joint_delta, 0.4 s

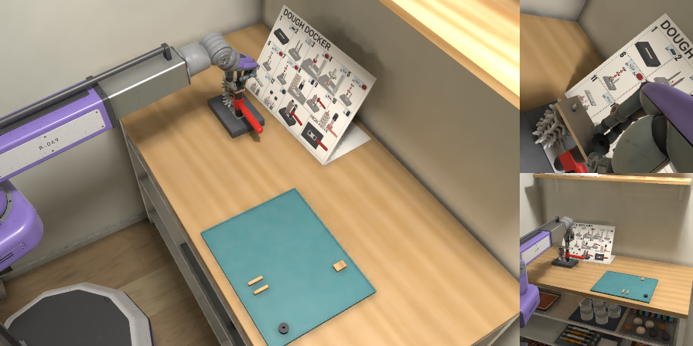R joints 10 93 183 15 -59 -25, 809 -80 160, 0 0 -100, 98 20 0, 19, tips 16 28 121, 24 62 123, 7 61 123, -8 32 78, -18 32 70. Torso joints 708. Base. Camera 29 -940 1172, 45 44 -78, 70 -71 0

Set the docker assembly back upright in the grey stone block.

R500500500500500500482t502525491i498487496m499488495r500498493l502499493
